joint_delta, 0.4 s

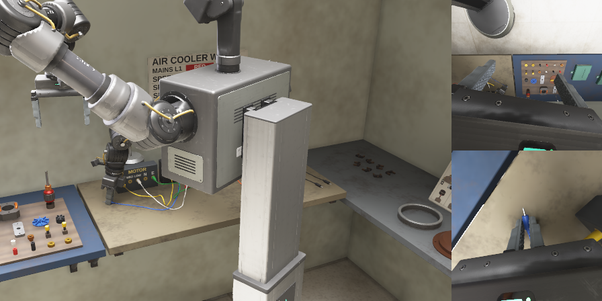R joints 73 -6 -130 37 -41 12 -60, 648 -65 15, 18 10 -98, 47 -88 0, 11. L joints 154 45 -121 134 -73 42 133, 359 302 505, 0 0 -100, 64 77 0, 110. Torso joints 865. Base. Camera -736 1063 969, 55 -74 -39, -80 -60 2

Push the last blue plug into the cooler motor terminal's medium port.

R516512510534492487507496 L500500500500500500501500 B500500500
